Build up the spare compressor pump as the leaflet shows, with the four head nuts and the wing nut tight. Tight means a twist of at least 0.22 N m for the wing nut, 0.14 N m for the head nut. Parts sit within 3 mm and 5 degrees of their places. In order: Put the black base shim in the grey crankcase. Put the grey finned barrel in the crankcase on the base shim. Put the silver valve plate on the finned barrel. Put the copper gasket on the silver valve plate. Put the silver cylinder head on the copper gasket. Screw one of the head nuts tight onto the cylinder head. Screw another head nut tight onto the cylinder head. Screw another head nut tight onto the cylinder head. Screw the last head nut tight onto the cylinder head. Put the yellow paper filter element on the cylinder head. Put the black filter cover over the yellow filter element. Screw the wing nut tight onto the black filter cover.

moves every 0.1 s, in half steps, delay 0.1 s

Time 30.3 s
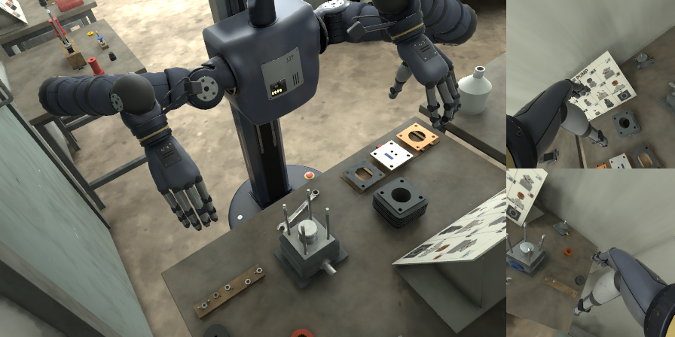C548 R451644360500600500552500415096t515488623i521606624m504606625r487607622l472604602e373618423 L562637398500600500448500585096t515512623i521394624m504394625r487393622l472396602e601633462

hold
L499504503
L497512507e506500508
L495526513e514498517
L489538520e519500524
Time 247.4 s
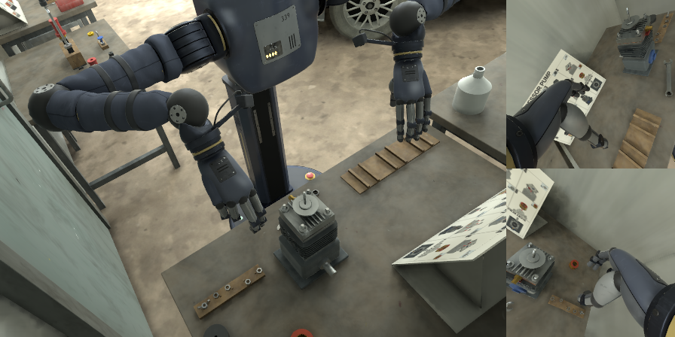C548 R473651357501600499552498415062t515508625i524585625m507585625r490540566l478539560e383609399 L562664422500600499506501600096t515514622i521391623m504391624r487391621l472393600e621619503

hold
hold
hold
hold
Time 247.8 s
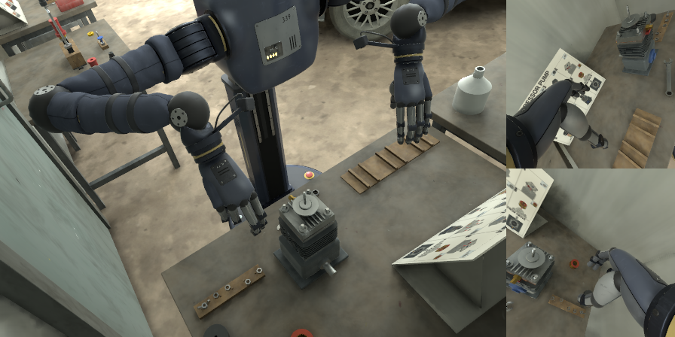C548 R474652355501600500552500415062t515508625i524585625m507585625r490540566l478539560e383609400 L563665420499600500506500600096t515514622i521391623m504391624r487391621l472393600e621619503

hold
hold
hold
R498498501
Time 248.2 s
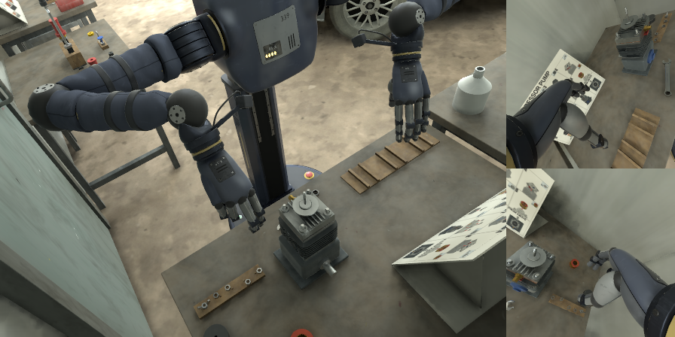C548 R474652356501600499552499415062t515508625i524585625m507585625r490540566l478539560e383609400 L562665420500600500506500600096t515514622i521391623m504391624r487391621l472393600e621619503

R499498503
Rt500498500i499504501m499495499
Rt500492500i496510501m498481490
Rt500485500i494516500m499463470
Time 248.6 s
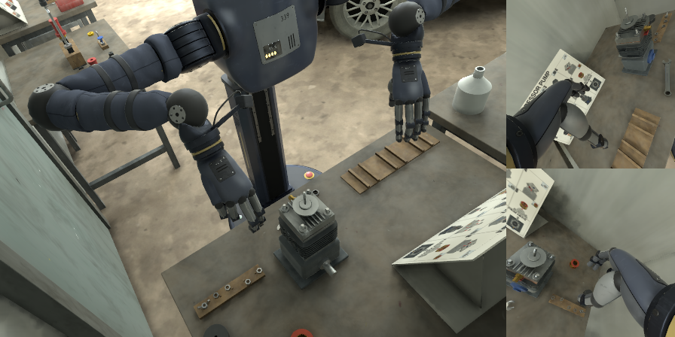C548 R474651356501600499552499415062t515508625i524586626m506584625r490540566l478539560e383609400 L562664421500600500506500600096t515514622i521391623m504391624r487391621l472393600e621619503

Rt500483499i493515498m501466456
Rt500488498m502482463
hold
Rm500500493
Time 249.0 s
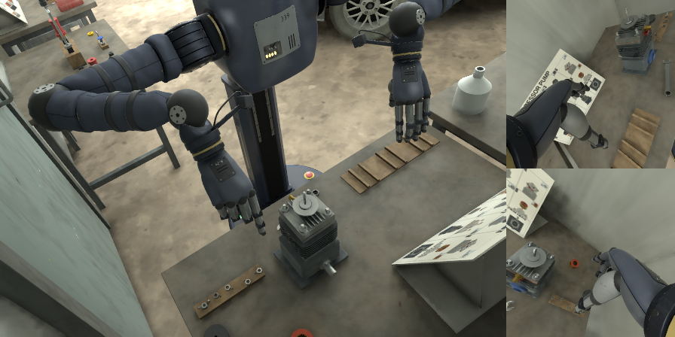C548 R474652356501600499552499415069t515490624i516604624m506544581r490540566l478539560e383609400 L562664421500600500506500600096t515514622i521391623m504391624r487391621l472393600e621619503

hold
R497502499t500504501i499492501
R493506500500504500500t500512501i499484500
R486514497500508500500t500513501i499485497
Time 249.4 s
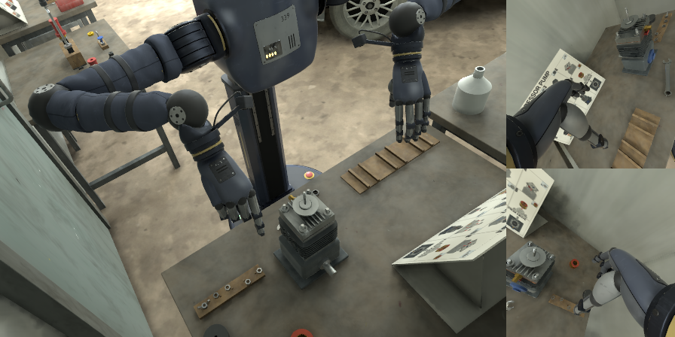C548 R473652356501600499552499414066t515490624i515599625m506544574r490540566l478539560e383609400 L562665420500600500506500600096t515514622i521391623m504391624r487391621l472393600e621619503

R477526494500512500500t500511498i500487488
R468536493500514500500t500510493i501488484
R461548493500520500500t501512485i502490487
R455556492500524500500t501511485i502490494
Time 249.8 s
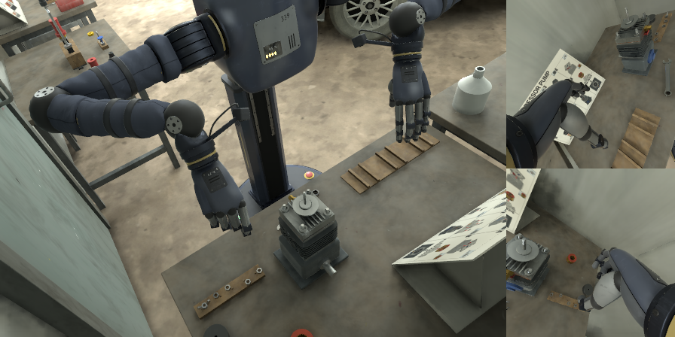C548 R468658354501600499543499410038t515508620i516578611m506544574r490540566l478539560e380612402 L562665420500600500506500600096t515514622i521391623m504391624r487391621l472393600e621619503

R455558492501524502500t501511489i501490499
R457558491501524502500t501511495i500495500
R463560492500524500500t501510499i500495500
R467562494500522500500t500500499i500498499
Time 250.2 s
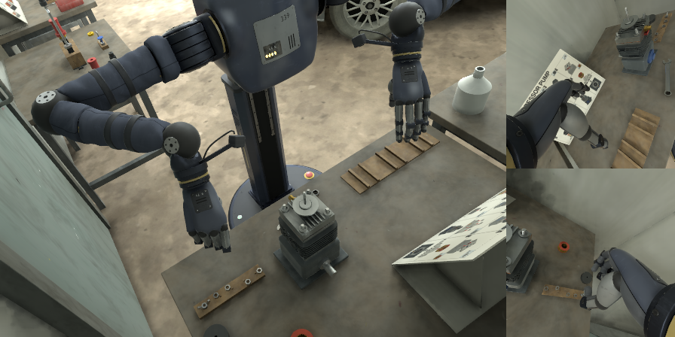C548 R458671352500600500526500403019t517522606i517569608m506544574r490540566l478539560e377617406 L562665421500600500506500600096t515514622i521391623m504391624r487391621l472393600e621619503

R469564494498518501500t500502499i501494498m500500498r500500498l501500498
R473568497498514501500t500499500i500499500m500499500r501500500l501500500
R479568498500512500500t501503501m500500501r500500501
R484568499500510500500t500501500i500500501r500500501l500500501
